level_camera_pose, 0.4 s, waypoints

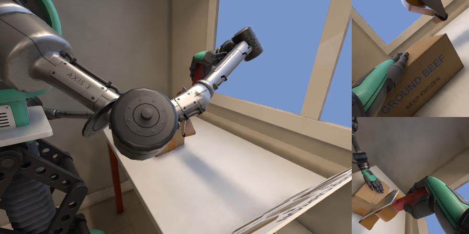R 78 92 626, -13 84 53, -55 -51 66, 16, tips 16 31 124, 20 63 126, 5 62 125, -12 58 120, -28 59 109. L -142 389 791, 44 88 17, -81 47 -36, 29, tips 50 -106 74, 27 -145 95, 4 -155 100, -18 -148 94, -40 -124 84. Base. Camera 435, 0 34 94, 100 -1 0
R519523406487584553445449566016t500500500i500500500m500500500r500500500l500500500 L464597448544588517419547464029t500500500i500500500m500500500r500500500l500500500 B500500500

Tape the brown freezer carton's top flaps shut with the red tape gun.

R501515424478578558442442556002t504536483i500480493m500490496r500498500 L464600448542589518419546464027t500501502i501501502m500503502r500500499l500502502
